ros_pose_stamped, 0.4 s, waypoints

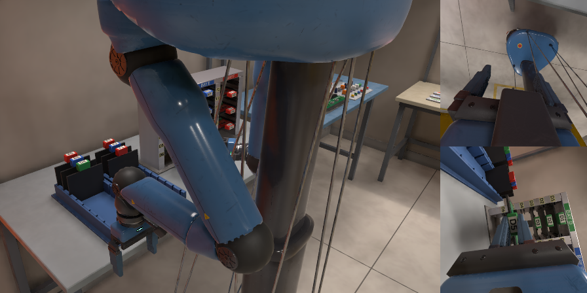R 417 -327 135, 84 54 -4, 7 -2 100, 20. L 151 215 124, 0 0 -100, 0 -100 0, 94. Base. Camera -419 608 792, 56 -69 -45, -76 -65 5
right_pose: {position: {x: 0.4166, y: -0.3272, z: 0.1354}, orientation: {x: 0.364, y: 0.623, z: 0.617, w: 0.315}}
right_gripper: {position: 0.0195}
left_pose: {position: {x: 0.1507, y: 0.2154, z: 0.1242}, orientation: {x: -1.000, y: -0.001, z: 0.001, w: 0.001}}
left_gripper: {position: 0.0940}
base: {forward: 0.0000, left: 0.0000, turn_left: 0.000}

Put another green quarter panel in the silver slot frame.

right_pose: {position: {x: 0.4292, y: -0.3353, z: 0.1202}, orientation: {x: 0.362, y: 0.606, z: 0.607, w: 0.366}}
right_gripper: {position: 0.0000}
left_pose: {position: {x: 0.1508, y: 0.2159, z: 0.1240}, orientation: {x: -1.000, y: -0.001, z: 0.001, w: 0.001}}
base: {forward: 0.0000, left: 0.0001, turn_left: 0.000}
